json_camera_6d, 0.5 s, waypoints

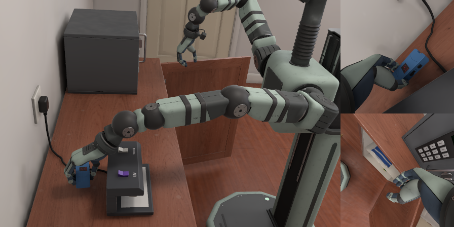R 85 -220 1562, 39 73 56, -92 35 18, 30, tips 13 18 105, 17 61 106, 4 61 105, -11 61 102. L -237 170 986, -17 86 47, 96 3 28, 31, tips 14 -16 105, 18 -60 106, 4 -60 105, -11 -61 102. Camera 1512, 8 -86 -51
{"right": {"position": [0.085, -0.220, 1.562], "rotation": [0.061, 0.586, -0.808, -0.920, 0.347, 0.183], "gripper": 0.030, "thumb": [0.013, 0.018, 0.105], "index": [0.017, 0.061, 0.106], "middle": [0.004, 0.061, 0.105], "ring": [-0.011, 0.061, 0.102]}, "left": {"position": [-0.237, 0.170, 0.986], "rotation": [-0.229, -0.501, 0.834, 0.959, 0.032, 0.282], "gripper": 0.031, "thumb": [0.014, -0.016, 0.105], "index": [0.018, -0.060, 0.106], "middle": [0.004, -0.060, 0.105], "ring": [-0.011, -0.061, 0.102]}}

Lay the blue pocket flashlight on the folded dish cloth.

{"right": {"position": [0.084, -0.220, 1.562], "rotation": [0.061, 0.586, -0.808, -0.920, 0.347, 0.183], "gripper": 0.030, "thumb": [0.012, 0.018, 0.104], "index": [0.018, 0.062, 0.105], "middle": [0.004, 0.061, 0.105], "ring": [-0.011, 0.061, 0.102]}, "left": {"position": [-0.219, 0.053, 1.109], "rotation": [-0.079, -0.500, 0.862, 0.982, 0.110, 0.154], "gripper": 0.016, "thumb": [0.015, -0.052, 0.091], "index": [0.017, -0.037, 0.098], "middle": [0.003, -0.050, 0.101], "ring": [-0.011, -0.057, 0.101]}}
